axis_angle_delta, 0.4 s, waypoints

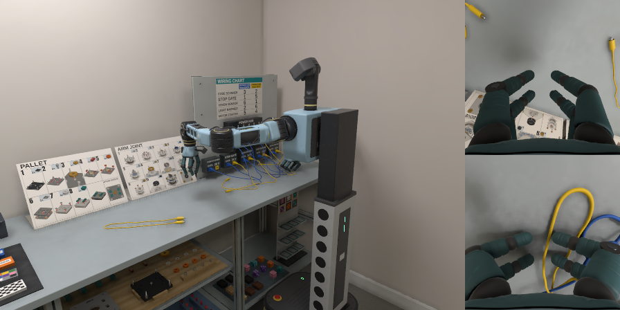R 379 -293 -3, 10 -2 -99, 21 98 0, 24, tips 19 -20 109, 19 20 109, -19 20 109, -19 -20 109. L 436 453 161, 1 0 -100, -42 91 0, 24, tips 18 20 131, 19 -20 131, -19 -20 131, -19 20 131. Base. Camera -795 1304 626, 71 -66 -25, -68 -73 -2

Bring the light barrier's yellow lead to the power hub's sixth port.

right position: 0.0 0.0 0.0; gripper: 1.1; thumb: 0.0 0.7 0.0; index: 0.0 -0.7 0.0; middle: 0.0 -0.7 0.0; ring: 0.0 0.7 0.0
left position: 0.0 0.0 0.0; rotation: -0.18 0.91 0.38 0.3; gripper: 2.5; thumb: 0.0 0.0 0.0; index: 0.0 -0.1 0.0; middle: 0.0 0.0 0.0; ring: 0.0 0.1 0.0
base: 0.0 0.0 0.0
